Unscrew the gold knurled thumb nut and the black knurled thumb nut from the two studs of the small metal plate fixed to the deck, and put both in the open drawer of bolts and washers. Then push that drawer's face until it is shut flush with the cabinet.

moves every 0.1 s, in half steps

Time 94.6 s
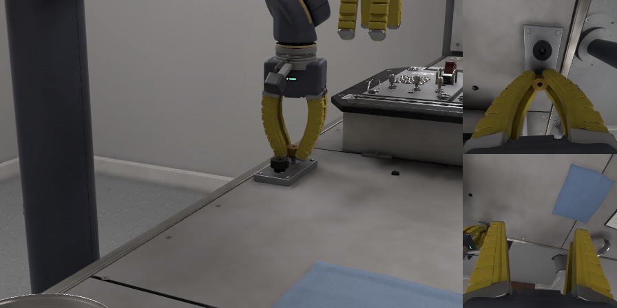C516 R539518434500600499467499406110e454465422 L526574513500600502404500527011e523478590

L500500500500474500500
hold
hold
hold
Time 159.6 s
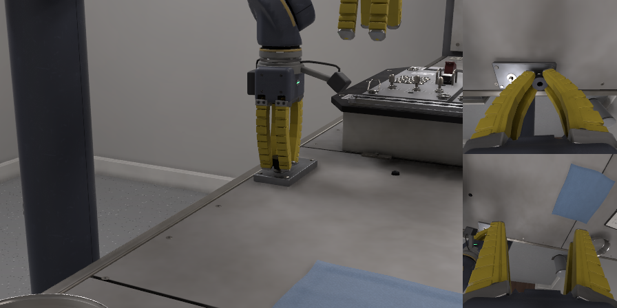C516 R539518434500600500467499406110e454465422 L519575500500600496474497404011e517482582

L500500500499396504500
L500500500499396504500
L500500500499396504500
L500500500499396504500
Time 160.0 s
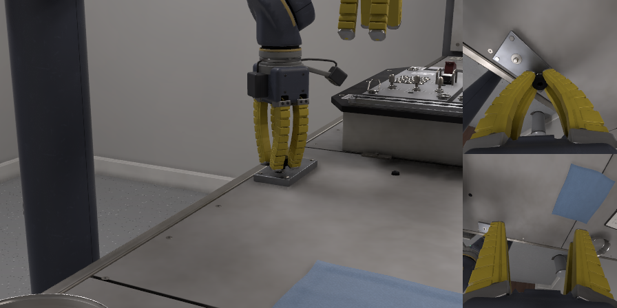C516 R539518434500600500467500406110e454465422 L519575500501600497547497412011e517485583

L500500500499396504500
L500500500499396504500
L500500500499398504500
L500500500499428504500
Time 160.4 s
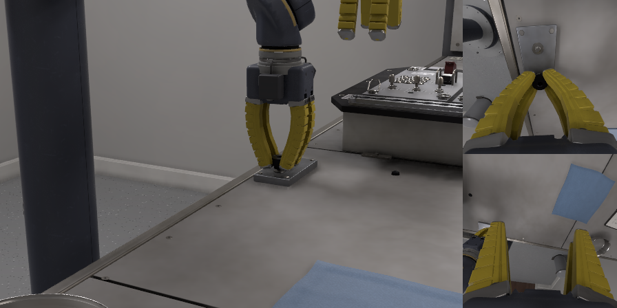C516 R539518434500600500467500406110e454465422 L519575500501600497594498466011e517489584

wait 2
L500500500500500500500
hold
L500498500
hold
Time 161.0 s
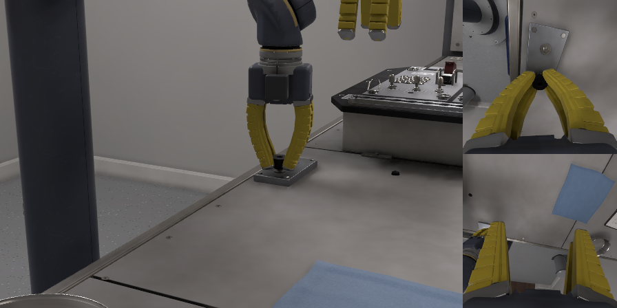C516 R539518434500600500467499406110e454465422 L519575500500600497598499480011e516489584

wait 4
L498498500500500500514
L498498500500500500508
hold
hold
L500498500
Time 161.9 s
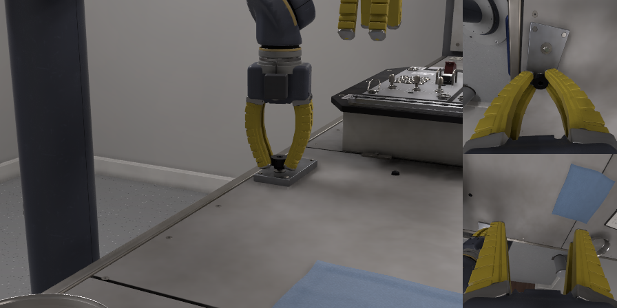C516 R539518434500600499467499406110e454465422 L519574500501600497598499480019e516489584

hold
hold
L500500502500508500500
L502502502500518500500
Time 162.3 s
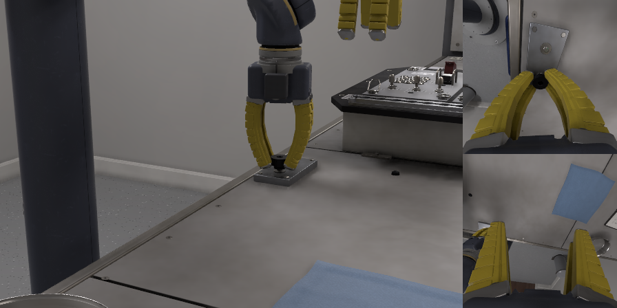C516 R539518434500600500467499406110e454465422 L519574500500600497597499478018e516489584

L502502500500528500503
L500502500500538500500
L500500500500566498500
L500500500500594498500
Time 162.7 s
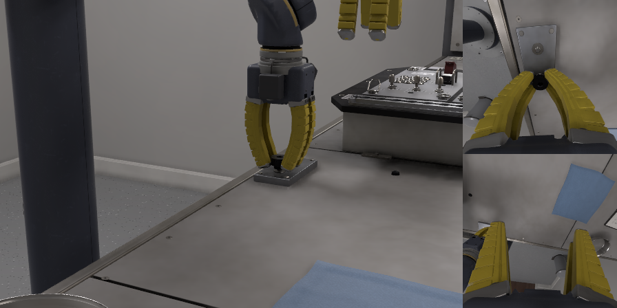C516 R539518434500600499467499406110e454465422 L519575500500600497586498449021e517488584

L498500498500608498500
L498500500500612498500
L500500500500612498500
L500500500500612498500
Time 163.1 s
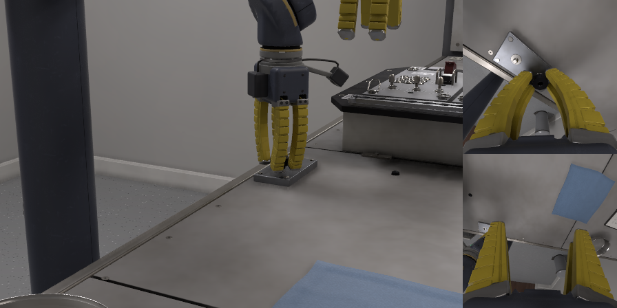C516 R539518434500600499467499406110e454465422 L519575500500600498525498403023e517483582

L500500500501612496500
L502500500501612496500
L500500500500612498500
L500498498500612498500
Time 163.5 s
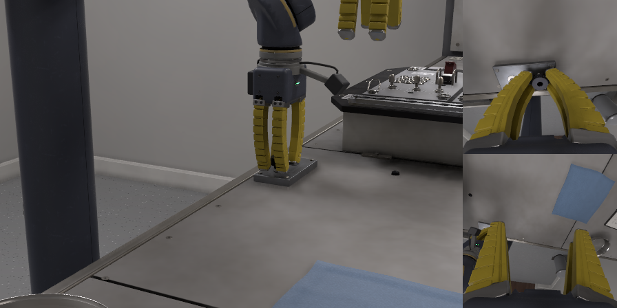C516 R539518434500600499467499406110e454465422 L519575500500600498447498415023e517480580

L500498500500612498500e500494498
L500500500500612498500
L500502502500612498500e500502502
L500500500500612498500e500502500
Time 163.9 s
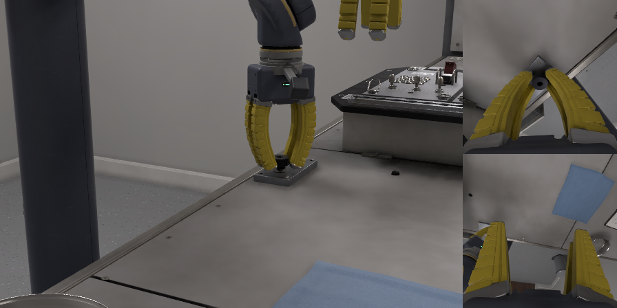C516 R539518434500600500467499406110e454465422 L519575500500600498402500479023e517479580

L500500502500610498500e500500502
L500500500501612496500e500498500
L498500500501612496500e500498500
L498500500500606498500
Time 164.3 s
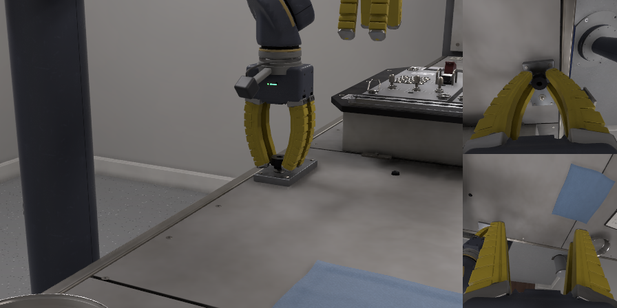C516 R539518434500600499467499406110e454465422 L519575500501600498417502556023e517479580

L500500500500582498500e500502500
L500502500500554498500e500506500
L500502500502526500500
hold
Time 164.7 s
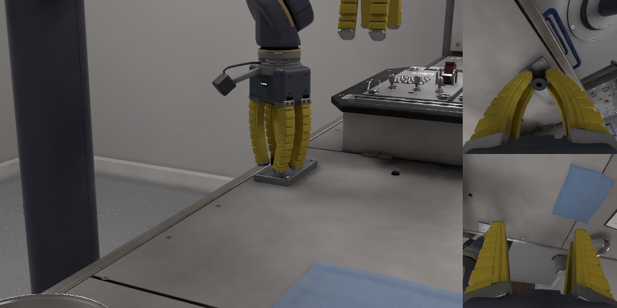C516 R539518434500600499467499406110e454465422 L519575500501600498448502585023e517479580

L500500500500500500500
hold
hold
L500500500500500500477
hold
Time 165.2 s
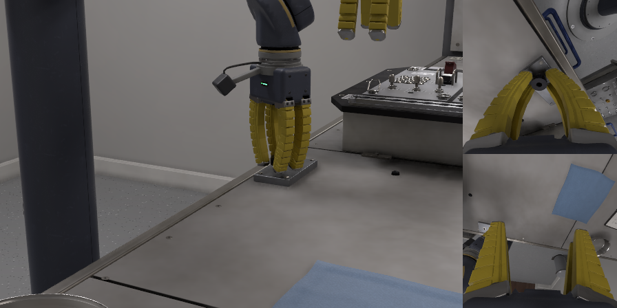C516 R539518434500600500467499406110e454465422 L519575500501600498448502586023e517479580

hold
hold
hold
L498500500
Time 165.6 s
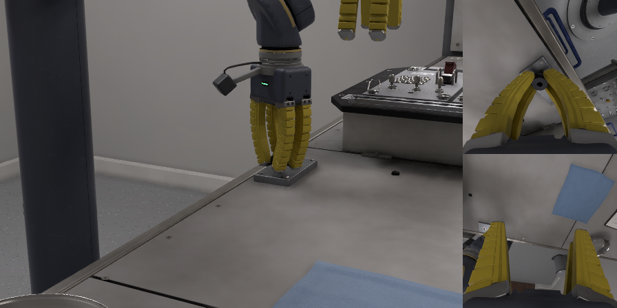C516 R539518434500600500467499406110e454465422 L519575500501600498448502586014e517479580

hold
hold
hold
hold
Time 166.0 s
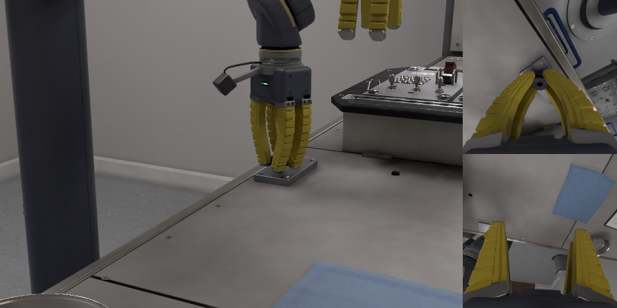C516 R539518434500600499467499406110e454465422 L519575500501600498448502586012e516479580

hold
L498500500500490500500
L500500500500474502500
L500500500500462502500
